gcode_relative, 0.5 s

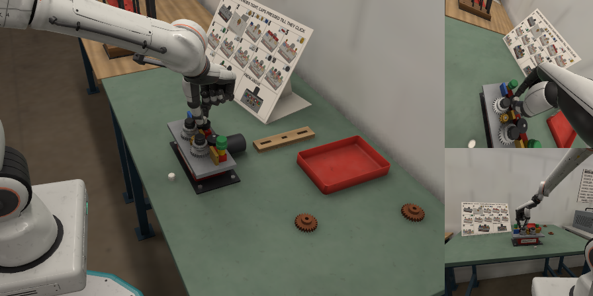R 508 212 125, 0 0 -100, 55 84 0, 3, tips 22 49 177, 22 84 179, 9 62 101, -14 58 89, -31 56 81. Base. Camera 358 -676 755, 17 75 -64, 98 -22 0

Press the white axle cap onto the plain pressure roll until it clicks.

G91 G1 X0.0 Y0.5 Z3.6 A0.0 B0.0 C0.0 S0.2
